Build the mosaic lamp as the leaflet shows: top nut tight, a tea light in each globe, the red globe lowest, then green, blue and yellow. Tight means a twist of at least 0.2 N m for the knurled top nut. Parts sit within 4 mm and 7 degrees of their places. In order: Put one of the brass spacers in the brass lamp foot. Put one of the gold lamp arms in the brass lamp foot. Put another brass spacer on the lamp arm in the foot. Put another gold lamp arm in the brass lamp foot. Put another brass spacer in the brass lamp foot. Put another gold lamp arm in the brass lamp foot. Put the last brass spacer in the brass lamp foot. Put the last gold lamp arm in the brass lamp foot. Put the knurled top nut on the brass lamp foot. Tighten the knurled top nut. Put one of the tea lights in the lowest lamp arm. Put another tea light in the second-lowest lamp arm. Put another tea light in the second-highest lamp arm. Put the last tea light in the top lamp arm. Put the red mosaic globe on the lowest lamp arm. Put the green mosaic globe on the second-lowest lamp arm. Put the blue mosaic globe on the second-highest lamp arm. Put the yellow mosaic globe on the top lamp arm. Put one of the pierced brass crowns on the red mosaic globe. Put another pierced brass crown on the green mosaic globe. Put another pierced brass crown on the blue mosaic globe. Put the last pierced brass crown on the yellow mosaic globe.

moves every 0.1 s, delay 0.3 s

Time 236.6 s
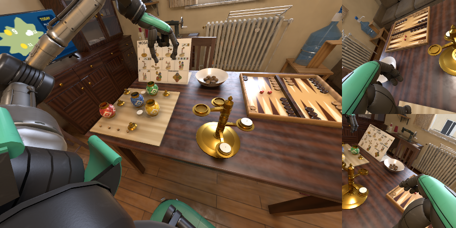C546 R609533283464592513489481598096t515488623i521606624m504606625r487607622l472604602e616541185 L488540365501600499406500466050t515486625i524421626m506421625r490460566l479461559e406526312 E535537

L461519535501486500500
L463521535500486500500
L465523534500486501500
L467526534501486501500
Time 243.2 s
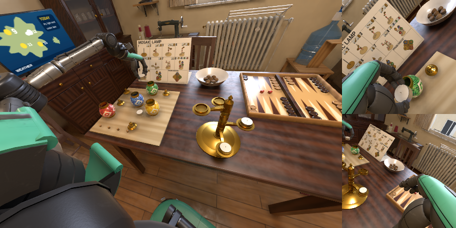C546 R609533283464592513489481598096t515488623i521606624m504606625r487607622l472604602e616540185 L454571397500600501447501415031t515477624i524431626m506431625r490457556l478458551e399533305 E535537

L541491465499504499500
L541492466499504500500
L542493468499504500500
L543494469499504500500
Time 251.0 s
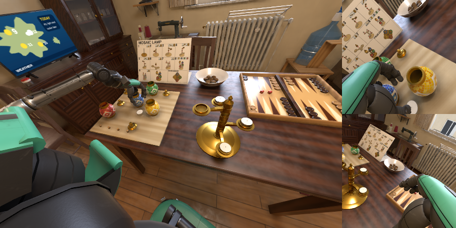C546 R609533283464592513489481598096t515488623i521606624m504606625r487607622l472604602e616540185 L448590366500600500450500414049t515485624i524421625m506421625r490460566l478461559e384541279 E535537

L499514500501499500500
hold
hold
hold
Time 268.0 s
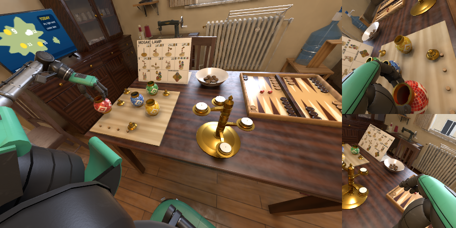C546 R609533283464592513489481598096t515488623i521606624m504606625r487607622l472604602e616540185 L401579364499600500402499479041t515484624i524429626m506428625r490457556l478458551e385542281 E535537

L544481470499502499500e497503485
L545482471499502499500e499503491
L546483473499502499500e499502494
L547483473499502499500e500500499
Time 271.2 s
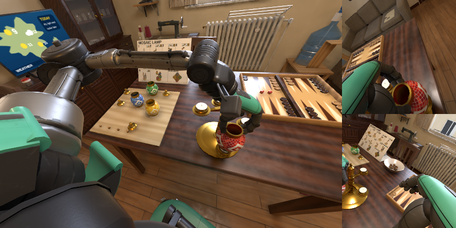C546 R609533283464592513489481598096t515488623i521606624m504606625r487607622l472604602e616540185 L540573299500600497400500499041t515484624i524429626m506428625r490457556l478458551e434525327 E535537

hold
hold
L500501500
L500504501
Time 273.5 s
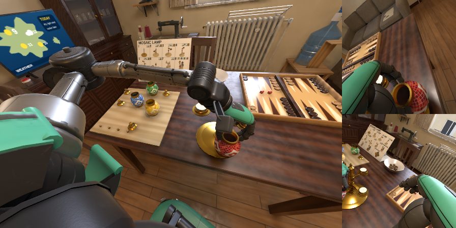C546 R609533283464592513489481598096t515488623i521606624m504606625r487607622l472604602e616540185 L540582299500600497400500498049t515489625i524425626m506424625r490457556l478458551e435529327 E535537

L500497500t500498500r500500503
L500491500r500500502l500500502
L499485500r500500502
L498480499r500500502
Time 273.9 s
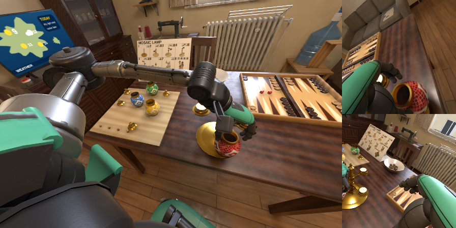C546 R609533283464592513489481598096t515488623i521606624m504606625r487607622l472604602e616540185 L540582299500600497400500498063t515493625i524415626m506415625r490459563l478461557e435529327 E535537

L493475501l501500501
L485468506500499500500e483488493
L474467514500496500500
L465471524500495500500l500500501
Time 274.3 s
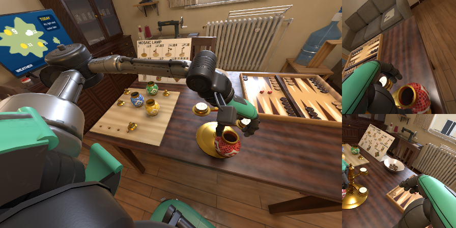C546 R609533283464592513489481598096t515488623i521606624m504606625r487607622l472604602e616540185 L539576299500600497400500498062t515492625i523415626m506414625r490459565l478461558e434527327 E535537

L459480532500494501500
L459488538500493501500
L460494541500493501500
L461497542500493501500
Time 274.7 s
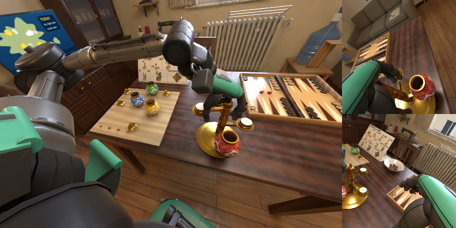C546 R609533283464592513489481598096t515488623i521606624m504606625r487607622l472604602e616540185 L527563307501600497400501493062t515492625i523415626m506414625r490459566l479461559e422525322 E535537

L462499543501493501500
L463501543501493500500
L464503544500493500500
L465504545500493501500
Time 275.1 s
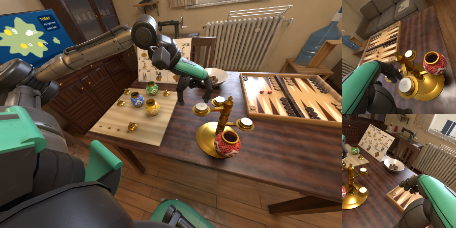C546 R609533283464592513489481598096t515488623i521606624m504606625r487607622l472604602e616540185 L511560324501600497402500483062t515492625i523415626m506414625r490459566l479461560e406529313 E535537

L465506545501492501500
L466507545501492501500
L467507545501493501500
L468508546501493500500
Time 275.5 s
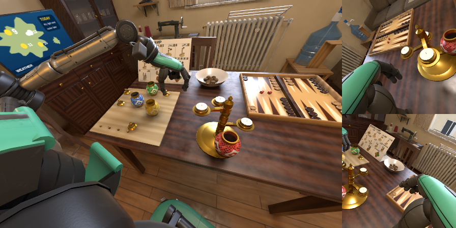C546 R609533283464592513489481598096t515488623i521606624m504606625r487607622l472604602e616540185 L496562343501600498404500473062t515492625i523415626m506414625r490459566l479461560e398532305 E535537

L469509547501493500500
L470510548501493501500
L471511548501493501500
L472512547501493500500
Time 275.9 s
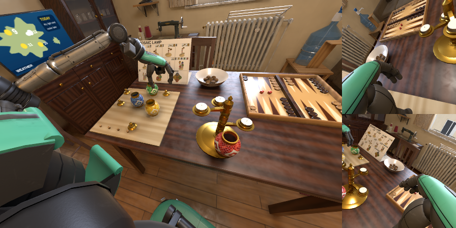C546 R609533283464592513489481598096t515488623i521606624m504606625r487607622l472604602e616540185 L482566363501600499407500462062t515492625i523415626m506414625r490459566l479461560e396533303 E535537

L473512547501493500500
L474513548501493501500
L477515548501493501500e519497519
L479518549501493500500e524495521
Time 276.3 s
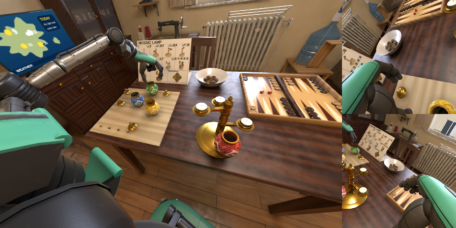C546 R609533283464592513489481598096t515488623i521606624m504606625r487607622l472604602e616540185 L469570383501600499412500453062t515492625i523415626m506414625r490459566l479461560e399533306 E535537

L483519548502493500500
L488524544501494501500
L494524533501496501500
L500522520
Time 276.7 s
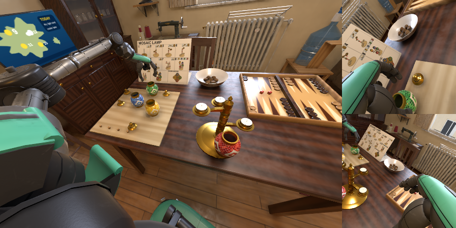C546 R609533283464592513489481598096t515488623i521606624m504606625r487607622l472604602e616540185 L459577404501600499417500444062t515492625i523415626m506414625r490459566l479461560e408532314 E535537

L502516509
L502507503501499500500
hold
hold
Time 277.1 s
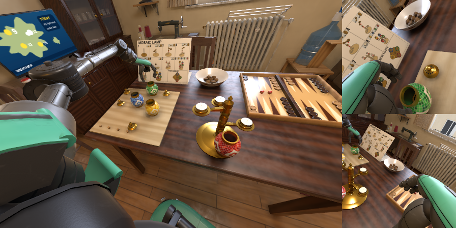C546 R609533283464592513489481598096t515488623i521606624m504606625r487607622l472604602e616540185 L457587415500600499419499441062t515492625i523415626m506414625r490459566l479461560e420534322 E535537

hold
L500507500
L500515500
L500517500
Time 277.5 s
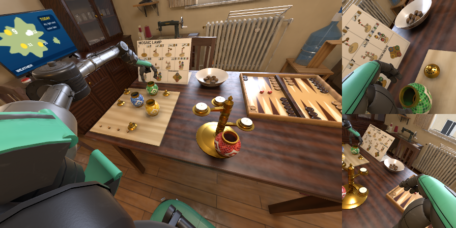C546 R609533283464592513489481598096t515488623i521606624m504606625r487607622l472604602e616540185 L457588416500600500420500440062t515492625i523415626m506414625r490459566l479461560e421535323 E535537

L500514500
L500508500
hold
hold
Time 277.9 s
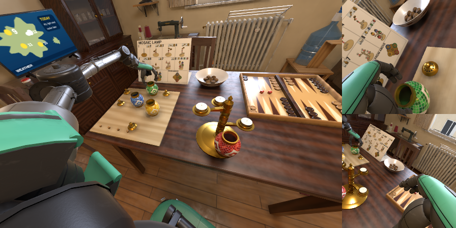C546 R609533283464592513489481598096t515488623i521606624m504606625r487607622l472604602e616540185 L457594416500600500420500440062t515492625i523415626m506414625r490459566l479461560e422537323 E535537

Lt500498500i500501500m500503500
Lt500496500i500504500m500505500
Lt500496500m500505500
Lt500496500i500504500m500505500
Lt500496500i500504500m500505500
Lt500496500i500505500m500505500
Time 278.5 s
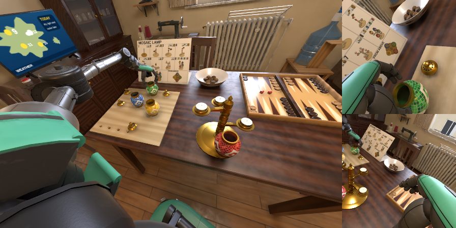C546 R609533283464592513489481598096t515488623i521606624m504606625r487607622l472604602e616540185 L457595416500600500420500440058t515490625i523416626m506417625r490459566l479461560e422537323 E535537

Lt500496500i500505500m500505500
Lt500501500i500506500m500505500
Li500506500m500505500
Li500506500m500500499
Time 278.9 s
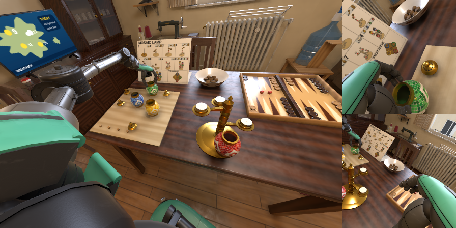C546 R609533283464592513489481598096t515488623i521606624m504606625r487607622l472604602e616540185 L457595416500600500420500440048t515486625i523422626m506424625r490459566l479461560e422537323 E535537

Lt500492499i500502499m500502499l500500499
Lt501481497i500505498m500506498r500500498l500500498
Lt502473495i499510497m500511497r500500497l501500497
Li499512497m500512496r500500497
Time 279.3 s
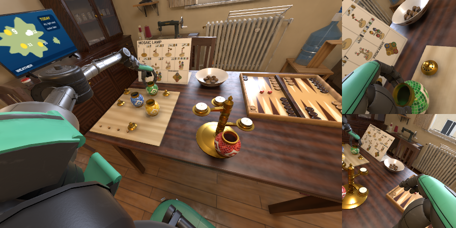C546 R609533283464592513489481598096t515488623i521606624m504606625r487607622l472604602e616540185 L457595416500600500420500440045t515488625i524428626m506428625r490459566l479461560e422537323 E535537

Lt502475494i498514497m500513496r500500497l501499497
Lr500500497
Lr500500497l500500498
L499497499r500500497l500500498
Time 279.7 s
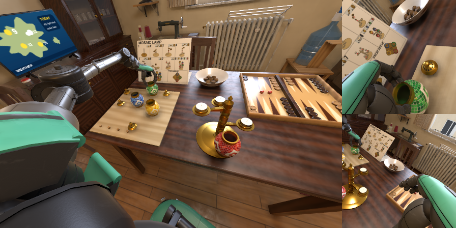C546 R609533283464592513489481598096t515488623i521606624m504606625r487607622l472604602e616540185 L457595416500600500420500440041t515484624i524427625m506428625r490459562l479460556e422538323 E535537

L499495499
L500492500r500499497l500499498
L500490500
L500486500
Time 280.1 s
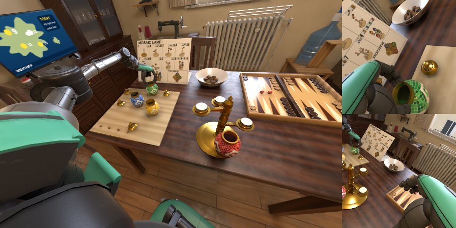C546 R609533283464592513489481598096t515488623i521606624m504606625r487607622l472604602e616540185 L457595416500600500420500440041t515484624i524428625m506428625r490459559l479460554e422537323 E535537

L500484500r499499499l500499499
L500485500
L500489499
L500494500
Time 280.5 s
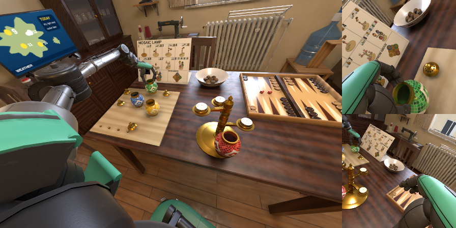C546 R609533283464592513489481598096t515488623i521606624m504606625r487607622l472604602e616540185 L457590416500600500420500440041t515484624i524428625m506428625r490458557l478459552e422536322 E535537

L500497500
hold
hold
L504490500
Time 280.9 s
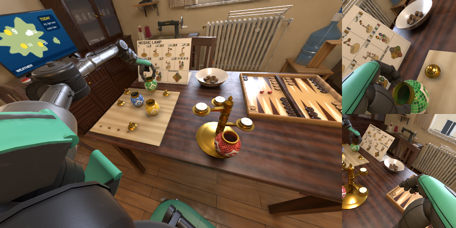C546 R609533283464592513489481598096t515488623i521606624m504606625r487607622l472604602e616540185 L457587416500600500420500440041t515484624i524428625m506428625r490458556l478458551e421535322 E535537

L511480499
L523474493
L533474487e494489497
L540475481e493487496
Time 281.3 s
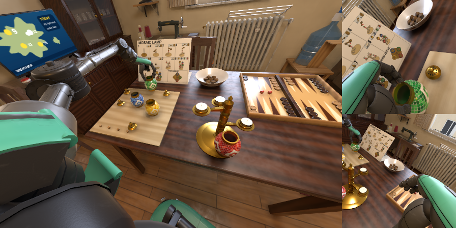C546 R609533283464592513489481598096t515488623i521606624m504606625r487607622l472604602e616540185 L459583416500600500420500440041t515484624i524428625m506428625r490458556l478458551e422534322 E535537

L543476476
L543478472
L543481470
L543483469
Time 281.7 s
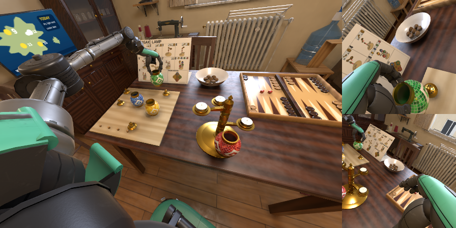C546 R609533283464592513489481598096t515488623i521606624m504606625r487607622l472604602e616540185 L472573410500600500420500440040t515484624i524428625m506428625r490458556l478458551e420530321 E535537

L542484468
L541485467e503491501
L541485466t503475495m499513496r500499499
L541486464
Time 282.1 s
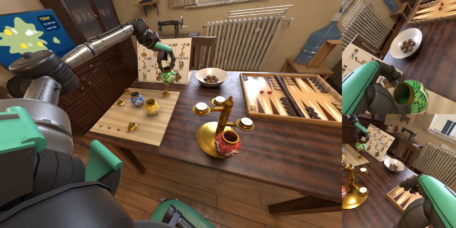C546 R609533283464592513489481598096t515488623i521606624m504606625r487607622l472604602e616540185 L491566397500600500420500440040t515484624i524428625m506428625r490458556l478458551e418527320 E535537

L541487463
L540487464
L539488464e515489506
L539489464e517488504
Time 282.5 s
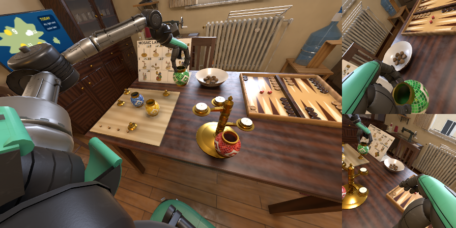C546 R609533283464592513489481598096t515488623i521606624m504606625r487607622l472604602e616540185 L508560383500600500420500440040t516484624i524428625m506429625r490457556l478458551e420525321 E535537

L539488463e520486505
L539490462
L539490461
L538492460t501474494m500511496
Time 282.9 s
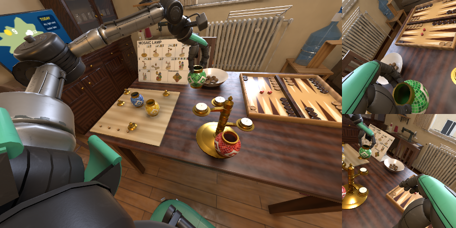C546 R609533283464592513489481598096t515488623i521606624m504606625r487607622l472604602e616540185 L525555367500600500420500440040t516484624i523428625m506429625r490457556l478458551e426520323 E535537

L537493460e528487503
L536495460e528485501
L535497459
L533500456
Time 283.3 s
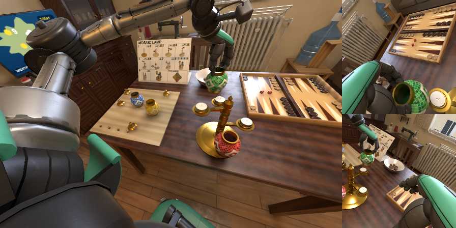C546 R609533283464592513489481598096t515488623i521606624m504606625r487607622l472604602e616540185 L541552351500600500420500440040t516484624i523428625m506429625r490457556l478458551e436516325 E535537

L531503455
L525510458e528494498
L518517462e522496498
L509521474e514500499
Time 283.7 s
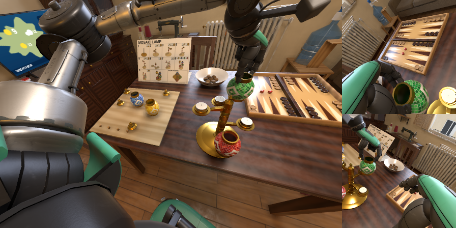C546 R609533283464592513489481598096t515488623i521606624m504606625r487607622l472604602e616540185 L556551332500600500420500440040t516484624i523428625m506429625r490457556l478458551e449510325 E535537

L502522487t500474494e504503501
L499518496e500505502
L499512500
L500510500
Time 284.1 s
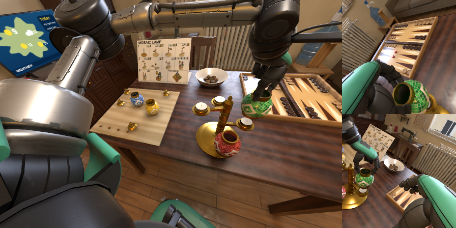C546 R609533283464592513489481598096t515488623i521606624m504606625r487607622l472604602e616540185 L562559319500600500420500440040t516484624i523428625m506429625r490457556l478458551e459508325 E535537

L500507500
L500503500
hold
hold
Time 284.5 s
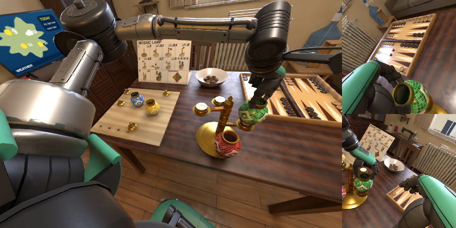C546 R609533283464592513489481598096t515488623i521606624m504606625r487607622l472604602e616540185 L563565319500600500420500440040t514484624i524428625m506429625r490457556l478458551e460511326 E535537

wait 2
L499502500
L499505500
L499508499
L500510499
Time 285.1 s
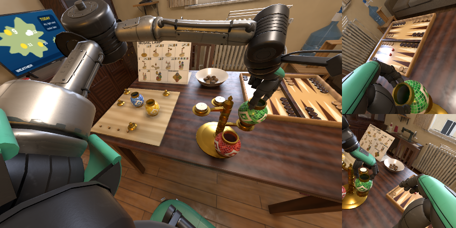C546 R609533283464592513489481598096t515488623i521606624m504606625r487607622l472604602e616540185 L562565319500600500420500440040t514484624i524428625m506429625r490457556l478458551e459511326 E535537

L500510500
L500508500
L500506500
L500506500
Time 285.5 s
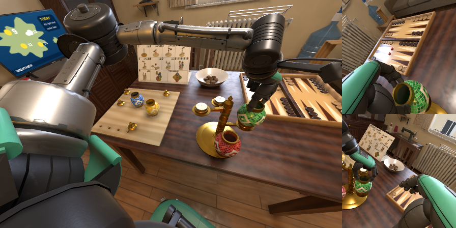C546 R609533283464592513489481598096t515488623i521606624m504606625r487607622l472604602e616540185 L562569319500600500420500440040t514484624i524428625m506429625r490457556l478458551e460513326 E535537

hold
hold
L499501500t502480496i499509498m500509497
Lt501493499i500503499m500503499
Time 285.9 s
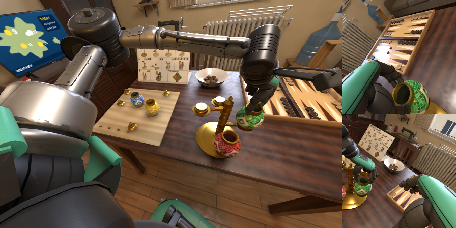C546 R609533283464592513489481598096t515488623i521606624m504606625r487607622l472604602e616540185 L562572319500600500420500440040t514484624i524428625m506429625r490457556l478458551e460514327 E535537

Lt500501500i500499500m500499500
Lt500501500i500499500m500499500
Lt500502500i500499500m500499500
Lt500502500i500498500m500498500
L500500500t500505500i500493500m500493500r500501501l500501501
Lt500507500i500489500m500489500r500501502l500500503
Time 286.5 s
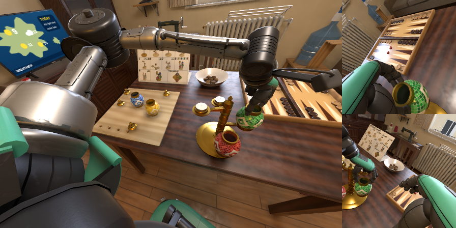C546 R609533283464592513489481598096t515488623i521606624m504606625r487607622l472604602e616540185 L562572319500600500420500440044t514486624i524426625m506427625r490457556l478458551e460514327 E535537

Lt500504500r500500505l500501504
Li500496500r500501504l501503504
Lm501498500r500502506l501502504
Lr500501505l501501504
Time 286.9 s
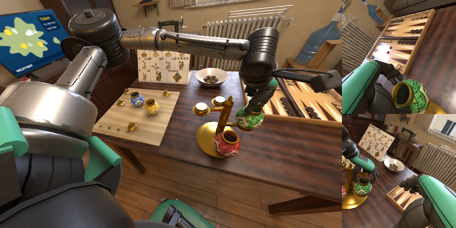C546 R609533283464592513489481598096t515488623i521606624m504606625r487607622l472604602e616540185 L562572319500600500420500440059t514492624i524417625m506418625r490458557l478459553e460514327 E535537

L500498500r500500504l501500502
L500494500r500500502l500500502
L500488500l500500501
L500482501t501499500
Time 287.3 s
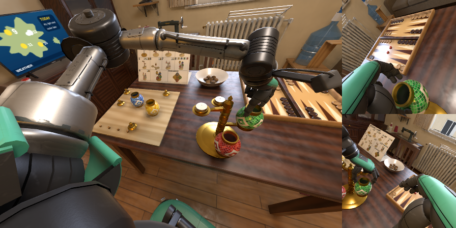C546 R609533283464592513489481598096t515488623i521606624m504606625r487607622l472604602e616540185 L562572319500600500420500440062t514492624i524415625m507415625r490460564l479461558e460514327 E535537

L499478503e497490497
L494472511500501500500e490489497
L487468520500502500500
L475473530500503500500
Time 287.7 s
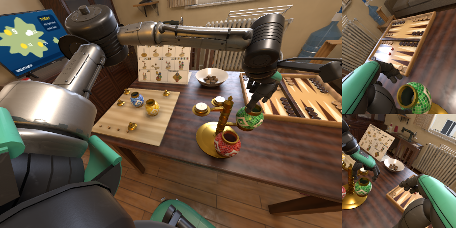C546 R609533283464592513489481598096t515488623i521606624m504606625r487607622l472604602e616540185 L562567319500600500420500440062t515492624i524415625m507415625r490460566l478461560e460513326 E535537

L465482535500504500500
L459490537500505500500e457510499
L456497536500505500500e457511496
L455501534500505500500e458514494
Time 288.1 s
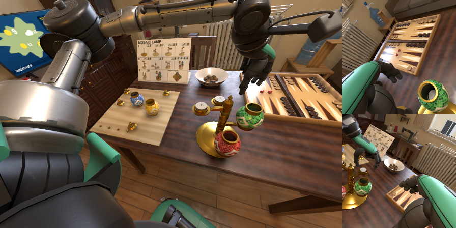C546 R609533283464592514489481598096t515488623i521606624m504606625r487607622l472604602e616540185 L555555329500600500418500443062t515492624i524415625m507415625r490460566l478461560e452510326 E535537

L454505533500505501500e460516492
L454505532500504501500
L453507530500504500500
L453508529500505500500
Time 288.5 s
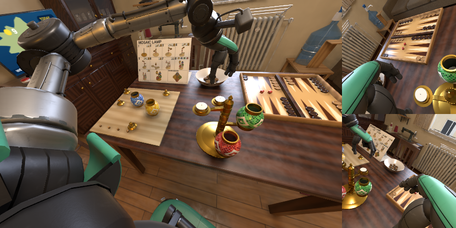C546 R609533283464592513489481598096t515488623i521606624m504606625r487607622l472604602e616540185 L536554344500600500414500449062t515492624i524415625m507415625r490460566l478461560e433515324 E535537

L452511528500505501500
L452512527500504501500
L452513526500504500500
L451513526500505500500
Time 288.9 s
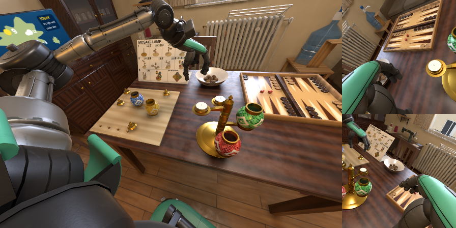C546 R609533283464592513489481598096t515488623i521606624m504606625r487607622l472604602e616540185 L516557357500600500411500455062t515492624i524415625m507415625r490460566l478461560e418523319 E535537

L451513525500505500500
L451514524500505501500
L451514524500504501500
L450515523500504500500
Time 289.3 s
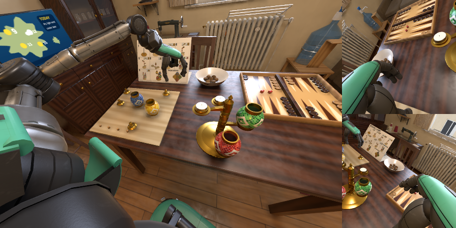C546 R609533283464592513489481598096t515488623i521606624m504606625r487607622l472604602e616540185 L496563368500600500408500461062t515492624i524415625m507415625r490460566l478461560e407529313 E535537

L450516522500505500500
L450517521500505500500
L450518520500504501500
L450519518500504501500
